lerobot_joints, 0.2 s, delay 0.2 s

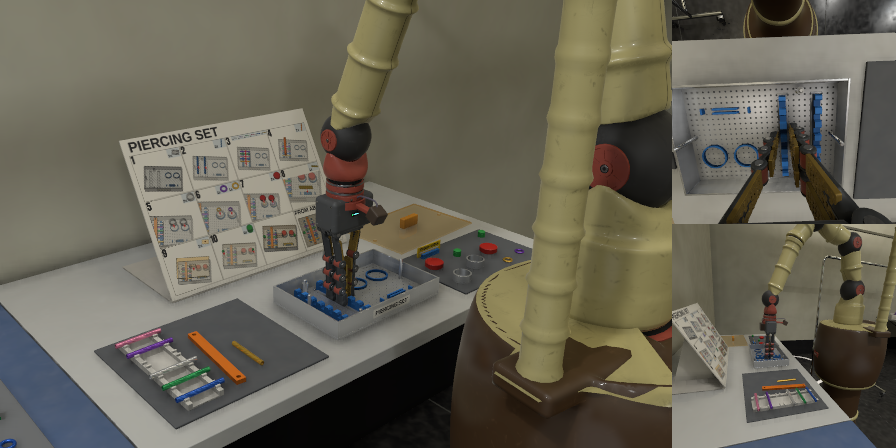R joints -10 15 42 101 -1 22 2, 492 80 28, 0 0 -100, -15 99 0, 16. Torso joints 298. Base. Camera -428 726 605, 77 -52 -37, -56 -83 2
{"j1.pos": -9.8, "j2.pos": 15.2, "j3.pos": 42.2, "j4.pos": 100.5, "j5.pos": -0.6, "j6.pos": 21.6, "j7.pos": 1.9, "grip.pos": 12, "t1.pos": 297.7, "forward.pos": 0.0, "left.pos": 0.0, "turn_left.pos": 0.0}

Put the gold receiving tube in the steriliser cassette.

{"j1.pos": -10.0, "j2.pos": 12.9, "j3.pos": 41.2, "j4.pos": 101.8, "j5.pos": -0.5, "j6.pos": 23.7, "j7.pos": 2.0, "grip.pos": 12, "t1.pos": 297.7, "forward.pos": 0.0, "left.pos": 0.0, "turn_left.pos": 0.0}
